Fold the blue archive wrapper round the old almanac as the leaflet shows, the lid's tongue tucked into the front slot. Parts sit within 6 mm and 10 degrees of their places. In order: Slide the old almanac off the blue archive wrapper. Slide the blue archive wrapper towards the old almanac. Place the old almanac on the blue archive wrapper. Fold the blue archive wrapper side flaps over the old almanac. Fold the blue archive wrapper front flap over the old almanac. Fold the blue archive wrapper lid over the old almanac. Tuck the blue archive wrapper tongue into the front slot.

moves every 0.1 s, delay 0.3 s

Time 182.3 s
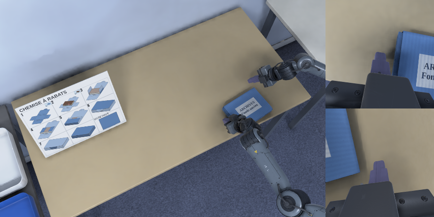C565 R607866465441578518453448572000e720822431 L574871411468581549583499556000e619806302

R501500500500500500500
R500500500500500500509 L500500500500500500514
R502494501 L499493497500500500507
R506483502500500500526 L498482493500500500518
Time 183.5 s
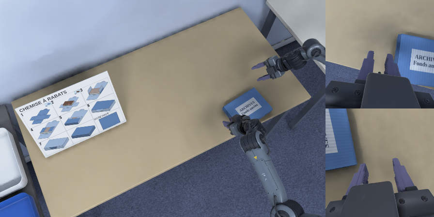C565 R615847464438578512452450572060e726813437 L573850400468581549583499556033e611807291

R514488493 L500484490499500500536
R506495498 L500494497
hold
L500500500
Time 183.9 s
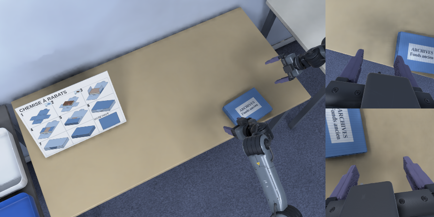C565 R629835459439578512452451573094e738804435 L575835391468581549583499556072e610807287

hold
hold
hold
hold
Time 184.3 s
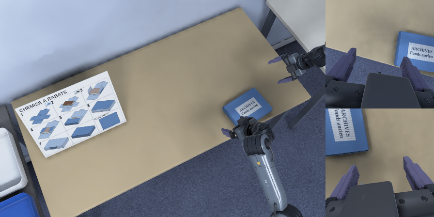C565 R630834458439578512452451573094e739804434 L575834390468581548583500556094e609806287

hold
hold
hold
hold
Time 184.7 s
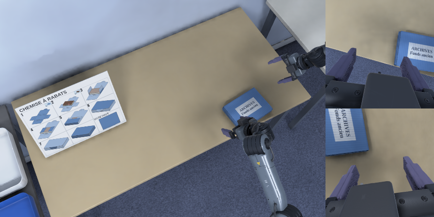C565 R630834458439578512452451573094e739804434 L575834390468581548583500556094e609806287

hold
hold
hold
hold
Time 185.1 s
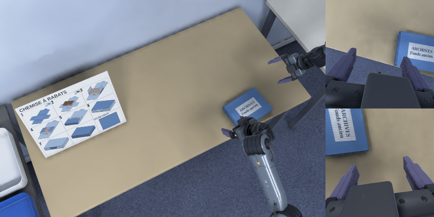C565 R630834458439578512452451573094e739804434 L575834390468581548583500556094e609806287

done
